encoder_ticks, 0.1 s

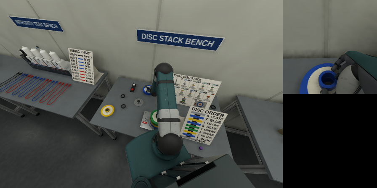R joints 20 61 105 -36 52, 653 -175 34, 53 32 -79, 51 -86 0, 33, tips 15 13 110, 15 80 111, 6 43 74. Torso joints 685. Base. Camera 11 147 850, 58 -21 -79, -34 -94 0
2273,2738,3238,1635,2644,33,15,13,110,15,80,111,6,43,74,685,0,0,2048

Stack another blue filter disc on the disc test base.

2272,2746,3232,1632,2646,28,16,18,108,16,76,109,6,43,74,685,0,0,2048
